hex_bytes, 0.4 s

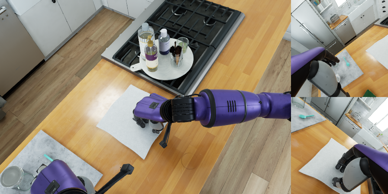R -70 1031 457, -2 100 1, -81 -2 59, 38, tips 26 50 218, 37 114 219, 7 115 219, -22 115 213, -48 119 191. L -268 748 123, 0 100 0, 82 0 -57, 168, tips 26 18 216, 37 -182 218, 7 -183 219, -22 -184 213, -49 -181 180. Camera 1060, -7 85 52, 100 9 0

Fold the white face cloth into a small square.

7F053F806800800800C4C8008008007F280380180F7FF802800800800800800800800800800800800800000800800800800800800800800800800800800800800800
